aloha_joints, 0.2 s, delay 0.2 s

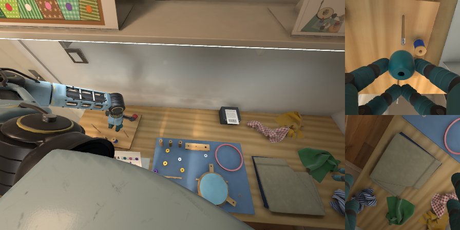R joints 84 94 -86 113 90 -88 -41, 378 -440 413, 0 0 -100, 50 87 0, 112, tips 19 -66 131, 19 66 131, -19 66 131, -19 -66 131. L joints 42 87 -89 111 54 -66 64, 270 478 192, -13 32 -94, -92 -39 -1, 24, tips 19 19 131, 19 -21 131, -19 -8 131, -19 5 131. Torso joints 933. Base. Head 29 57. Camera 113 34 840, 47 26 -84, 48 -88 0
[0.729, 1.516, -1.548, 1.944, 0.938, -1.145, 1.109, 0.22, 0.019, 0.019, 0.131, 0.019, -0.021, 0.131, -0.019, -0.008, 0.131, -0.019, 0.005, 0.131, 1.470, 1.644, -1.499, 1.972, 1.568, -1.535, -0.723, 1.00, 0.019, -0.066, 0.131, 0.019, 0.066, 0.131, -0.019, 0.066, 0.131, -0.019, -0.066, 0.131, 0.933, 0.000, 0.000, 0.000, 0.500, 1.000]

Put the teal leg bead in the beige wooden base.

[0.718, 1.495, -1.554, 1.916, 0.927, -1.128, 1.114, 0.08, 0.019, 0.016, 0.130, 0.019, -0.014, 0.130, -0.019, -0.003, 0.128, -0.019, -0.001, 0.129, 1.470, 1.645, -1.499, 1.972, 1.568, -1.535, -0.723, 1.00, 0.019, -0.066, 0.131, 0.019, 0.066, 0.131, -0.019, 0.066, 0.131, -0.019, -0.066, 0.131, 0.933, 0.000, 0.000, 0.000, 0.499, 0.998]
